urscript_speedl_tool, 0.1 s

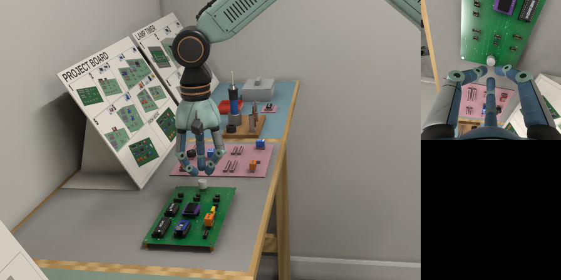R -54 444 1014, -1 100 -3, -88 0 48, 16, tips 0 -16 147, 14 8 147, -14 8 146. Camera 1354, -3 36 93, 100 8 0

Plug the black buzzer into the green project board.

speedl(in_tool([-0.166, 0.131, -0.013, -0.04, 0.00, -0.46]), a=5)
rq_move(226)
set_thumb([0.000, 0.000, 0.000])
set_index([0.000, 0.000, 0.000])
set_middle([0.000, 0.000, 0.000])
